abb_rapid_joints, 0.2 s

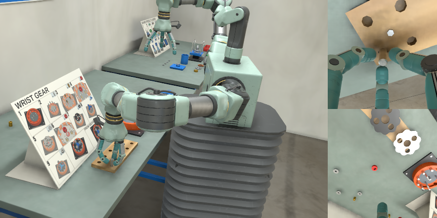R joints 8 133 2 113 -78 101 77, 311 -419 295, 0 0 -100, 0 100 0, 142, tips 0 -82 147, 71 41 147, -71 41 147. L joints 105 53 -113 121 -114 91 -60, 419 257 41, 0 0 -100, -16 -99 0, 21, tips 0 18 147, 16 -9 146, -16 -10 147. Torso joints 316. Base. Camera 262 1250 676, 0 -92 -39, -99 -4 11
T_ROB_R: MoveAbsJ [7.8,132.7,2.4,112.5,-77.8,101.2,76.7], vmax, fine, tool0;
T_ROB_R: g_MoveTo 142.1;
T_ROB_R: Set_thumb [0.0,-81.8,146.7];
T_ROB_R: Set_index [70.7,40.8,146.7];
T_ROB_R: Set_middle [-70.7,40.8,146.7];
T_ROB_L: MoveAbsJ [105.4,52.8,-112.9,120.6,-114.4,91.0,-60.4], vmax, fine, tool0;
T_ROB_L: g_MoveTo 20.6;
T_ROB_L: Set_thumb [0.0,18.5,147.0];
T_ROB_L: Set_index [15.7,-9.0,146.2];
T_ROB_L: Set_middle [-15.7,-9.5,146.7];
Set_torso [315.9];
Set_base [0.0,0.0,0.0];

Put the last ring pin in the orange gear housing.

T_ROB_L: g_MoveTo 16.8;
T_ROB_L: Set_thumb [0.0,14.5,147.0];
T_ROB_L: Set_index [13.7,-8.0,146.7];
T_ROB_L: Set_middle [-13.2,-7.5,146.8];
Set_base [0.0,-0.1,0.0];
